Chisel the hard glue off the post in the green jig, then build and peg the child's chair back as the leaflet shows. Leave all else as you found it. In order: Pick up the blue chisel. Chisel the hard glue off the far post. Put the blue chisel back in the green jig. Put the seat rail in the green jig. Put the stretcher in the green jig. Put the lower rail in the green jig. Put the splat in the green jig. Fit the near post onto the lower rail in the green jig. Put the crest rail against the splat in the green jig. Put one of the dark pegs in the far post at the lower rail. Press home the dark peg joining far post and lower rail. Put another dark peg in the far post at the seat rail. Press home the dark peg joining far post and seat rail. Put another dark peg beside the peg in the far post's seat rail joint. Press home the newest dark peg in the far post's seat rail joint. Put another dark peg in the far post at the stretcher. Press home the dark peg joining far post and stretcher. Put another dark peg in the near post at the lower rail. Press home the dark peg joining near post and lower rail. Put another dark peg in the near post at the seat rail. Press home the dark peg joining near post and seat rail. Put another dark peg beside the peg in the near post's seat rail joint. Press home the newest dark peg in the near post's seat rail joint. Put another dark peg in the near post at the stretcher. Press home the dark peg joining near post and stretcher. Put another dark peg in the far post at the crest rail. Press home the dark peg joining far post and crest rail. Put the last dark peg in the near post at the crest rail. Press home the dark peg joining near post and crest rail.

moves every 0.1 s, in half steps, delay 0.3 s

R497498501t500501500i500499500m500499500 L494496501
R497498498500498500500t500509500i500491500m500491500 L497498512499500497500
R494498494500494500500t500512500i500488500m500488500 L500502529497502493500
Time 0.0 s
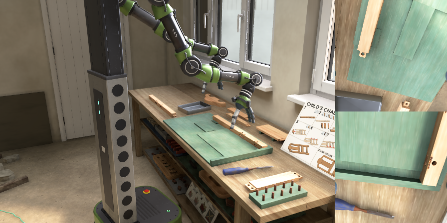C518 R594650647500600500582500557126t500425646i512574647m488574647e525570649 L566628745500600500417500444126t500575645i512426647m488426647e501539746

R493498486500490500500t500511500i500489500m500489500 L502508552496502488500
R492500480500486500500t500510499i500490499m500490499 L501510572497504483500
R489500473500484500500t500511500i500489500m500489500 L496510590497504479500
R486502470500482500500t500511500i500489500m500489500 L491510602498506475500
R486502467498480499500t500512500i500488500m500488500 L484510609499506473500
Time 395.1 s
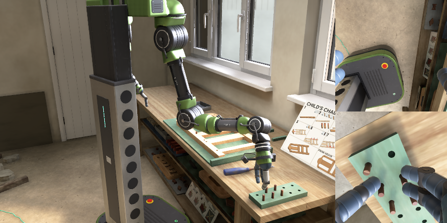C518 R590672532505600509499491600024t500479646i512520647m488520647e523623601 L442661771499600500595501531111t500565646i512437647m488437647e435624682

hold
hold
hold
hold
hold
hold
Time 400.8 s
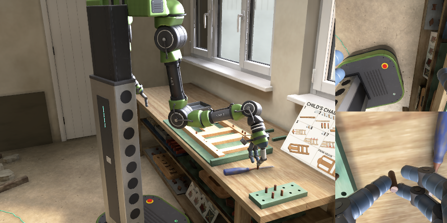C518 R594664569502600509466492594006t500492645i512520647m488511646e512626615 L442661771499600500595501531111t500565646i512437647m488437647e435624682

R474502627502462501500
R470502626502462501500
R467498627503462499500
R462496623503462499500
R457498620503462499500
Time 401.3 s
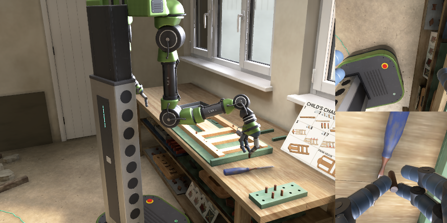C518 R591664593499600509445492583006t500492645i512520647m488511646e500627620 L442661771499600500595501531111t500565646i512437647m488437647e435624682

R449500617503462499500
R443500613503462499500
R435500610503462499500
R430498607502462501500
R426498607502462501500
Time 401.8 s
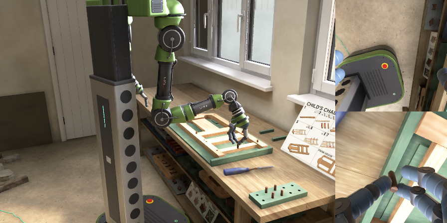C518 R583664619497600508424492565006t500492645i512520647m488511646e488626619 L442661771499600500595501531111t500565646i512437647m488437647e435624682

R422496604502464501500
R417498601502464501500
R418498597502464501500
R418504589502466501500
R420514579504470501500
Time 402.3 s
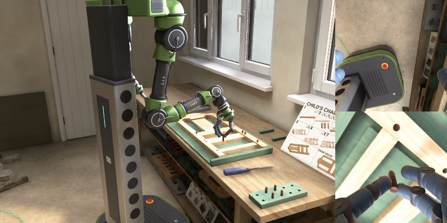C518 R569664642495600507409493541006t500492645i512520647m488511646e479623609 L442661771499600500595501531111t500565646i512437647m488437647e435624682

R426524566503474502500
R437528552502480501500
R454524537502486501500
R474514521502492501500
hold
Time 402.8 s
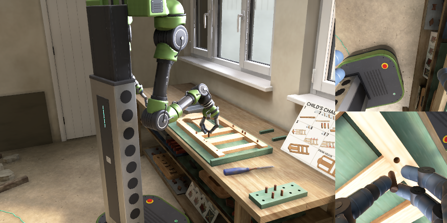C518 R550666662493600506402492517006t500492645i512520647m488511646e481621597 L442661771499600500595501531111t500565646i512437647m488437647e435624682

hold
hold
hold
hold
hold
R501500498
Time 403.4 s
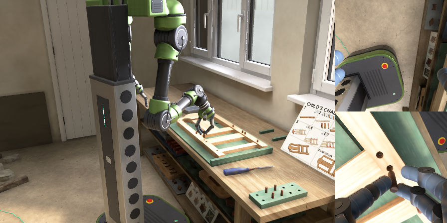C518 R546668665493600506401492512006t500492645i512520647m488511646e484621594 L442661771499600500595501531111t500565646i512437647m488437647e435624682

hold
hold
R499500497
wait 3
R500502500498500499500
hold
R499504497
R499506497
R499510497
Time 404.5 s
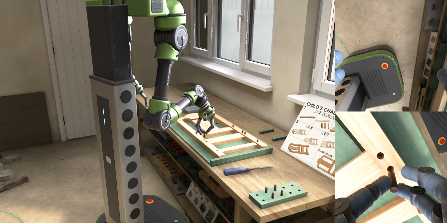C518 R546668665493600506401492512006t500492645i512520647m488511646e484621594 L442661771499600500595501531111t500565646i512437647m488437647e435624682

R500514500
R500516500
R498516499
R498512499
R498510499
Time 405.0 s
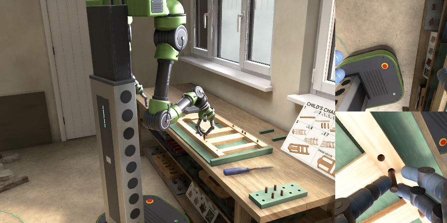C518 R546670665493600505401492512006t500492645i512520647m488511646e484621594 L442661771499600500595501531111t500565646i512437647m488437647e435624682

hold
hold
hold
hold
R500502500
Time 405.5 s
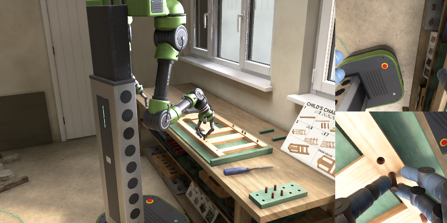C518 R546673665493600505401492512006t500492645i512520647m488511646e483621593 L442661771499600500595501531111t500565646i512437647m488437647e435624682

R500504500
R501506498
R499508497
R499510497
R500512500
R500510500
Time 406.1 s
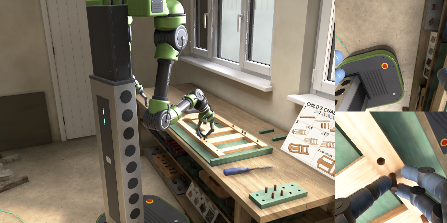C518 R546674665493600505401492512006t500492645i512520647m488511646e483621593 L442661771499600500595501531111t500565646i512437647m488437647e435624682

R502508501
hold
hold
hold
hold
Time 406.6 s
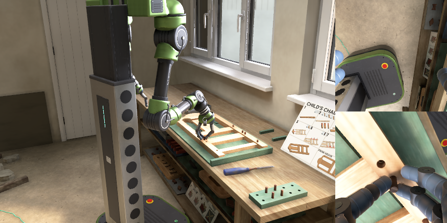C518 R546676665493600505401492512006t500492645i512520647m488511646e483621593 L442661771499600500595501531111t500565646i512437647m488437647e435624682

Rt500499500m500496499
Rm500498500
Ri500501500m500501500
Rt500499500i500503500m500502500
R499496497t500497500i500504500m500503500
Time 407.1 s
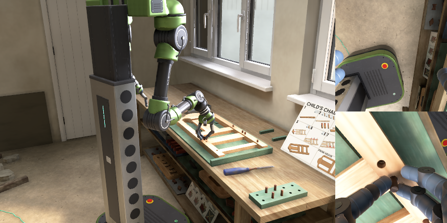C518 R546676665493600505401492512007t500491645i512520647m488512646e483621593 L442661771499600500595501531111t500565646i512437647m488437647e435624682

R499492497t500496500i500505500m500504500
R498484499t500489500i500505500m500507500
R498478499i500501500
R494476501498500499500i500498500m500504500
R489478502498500496500i500495500m500501500
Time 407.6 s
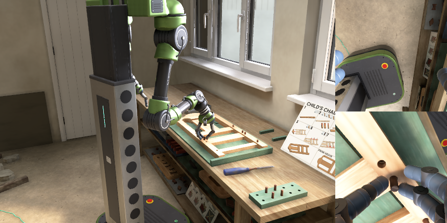C518 R546675665493600505401492513015t500488645i512524647m488516647e483621593 L442661771499600500595501531111t500565646i512437647m488437647e435624682

R481484507496500495500i500495500
R477490509494500494500
R475494510493500493500
R476496508494500491500
R481498507
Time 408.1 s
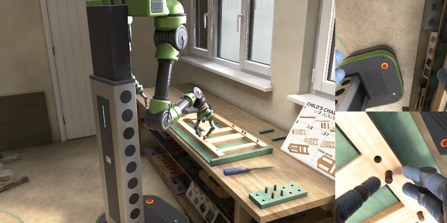C518 R544671665495600504401495513024t500479646i512521647m488520647e485621592 L442661771499600500595501531111t500565646i512437647m488437647e435624682

R485502505498500496500
hold
hold
hold
hold
